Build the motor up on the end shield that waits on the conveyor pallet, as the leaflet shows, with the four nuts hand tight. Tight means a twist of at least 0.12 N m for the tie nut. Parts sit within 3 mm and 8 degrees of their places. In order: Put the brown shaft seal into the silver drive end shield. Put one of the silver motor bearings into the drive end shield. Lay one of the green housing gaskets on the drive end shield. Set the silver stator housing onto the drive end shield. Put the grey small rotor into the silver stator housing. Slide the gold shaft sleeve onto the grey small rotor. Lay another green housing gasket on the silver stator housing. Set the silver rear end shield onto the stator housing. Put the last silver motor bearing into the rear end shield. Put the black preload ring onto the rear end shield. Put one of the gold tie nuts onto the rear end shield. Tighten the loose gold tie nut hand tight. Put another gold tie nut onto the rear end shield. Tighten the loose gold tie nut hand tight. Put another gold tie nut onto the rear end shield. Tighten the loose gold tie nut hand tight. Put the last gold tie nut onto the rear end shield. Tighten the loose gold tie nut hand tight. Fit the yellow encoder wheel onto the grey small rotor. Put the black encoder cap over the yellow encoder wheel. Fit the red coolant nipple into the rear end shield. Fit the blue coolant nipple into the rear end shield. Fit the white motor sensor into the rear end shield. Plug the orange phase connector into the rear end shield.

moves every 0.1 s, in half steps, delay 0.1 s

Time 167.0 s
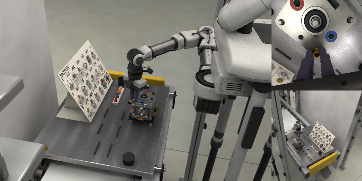C533 R508703538500600500570500429014e591632572

hold
R501498501500498500514
R501498501500498500511
hold
hold
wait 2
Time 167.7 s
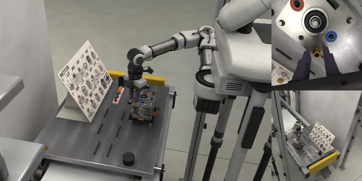C533 R508702538499600500570500429025e591632572

R499502499500492500500
R500502500500452500500
R500500500500408500500e499538513
R500500500500384500500
R500500500500378500500
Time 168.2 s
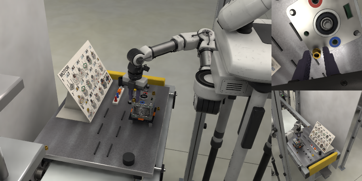C533 R508702538499600500597500475025e591638574

R500502500501378499500
R500500500500380500500
R500500500500380500500
R501500501500380500500e497540509
R500500500500378500500
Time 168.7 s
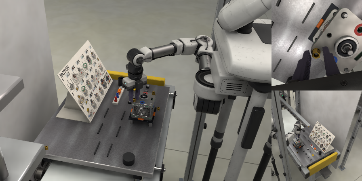C533 R508702538500600500574500567025e590645576

R499500501500378500500
R499500499500380500500
R500500497500380500500
R499500499500380500500
R500500500500380500500
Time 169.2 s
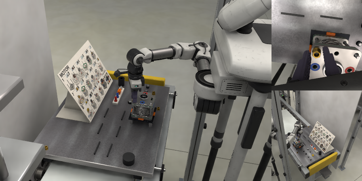C533 R508702538500600500464500593025e588655577

R500500500500378500500e501506501
R501500501500378500500e501494499
R501500501500380500500
R500500500500380500500
R500500500500380500500e501490499
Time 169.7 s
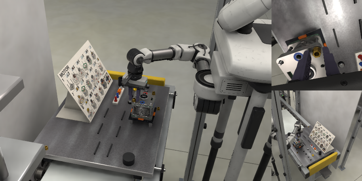C533 R508702539500600500403500522025e588656578

R500500500500380500500
R501500501500380500500
R500500500500378500500e497508500
R500500500500378500500e503480497
R500500500500386500500
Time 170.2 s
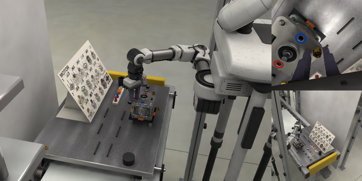C533 R508702538500600500444500417025e589656578

R501500499500428500500
R500500500500472500500
R500500500
hold
R500500500500502500475
hold
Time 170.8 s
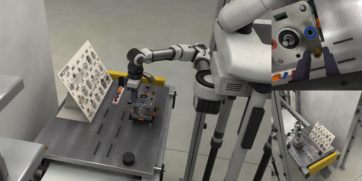C533 R508702538500600500473500404025e588657578

R500500500500500500500
hold
hold
hold
R501500501500508500500
R501500501500548500500
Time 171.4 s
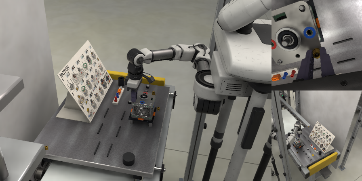C533 R508702538500600500473500404014e588657578

R501502501500594500500
R500502503500616500500
R500502503500622500500
R500502503500622500500
R500502503500622500500
